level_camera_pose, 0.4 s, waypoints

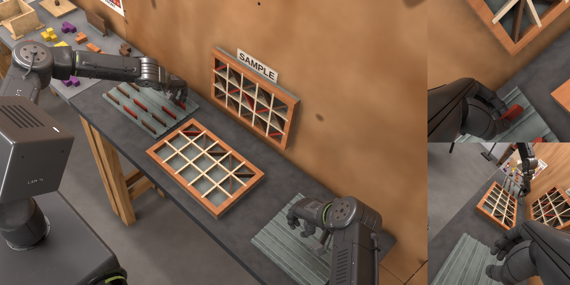R 198 865 453, 0 100 0, -57 0 82, 14, tips 13 26 104, 20 53 105, 5 53 105, -9 33 55, -17 33 50. L -107 958 949, 0 100 0, -69 0 -73, 1, tips 13 -31 104, 21 -45 105, 6 -45 105, -8 -33 50, -18 -33 45. Base. Camera 995, 0 78 63, 100 0 0
R550716363500600500443500582014t500500500i500500500m500500500r500500500l500500500 L473740487500600500431500427001t500500500i500500500m500500500r500500500l500500500 B500500500

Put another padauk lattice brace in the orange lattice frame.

L482731470502600502447502415000t502487496i498506497m499507497r500499497l500499498
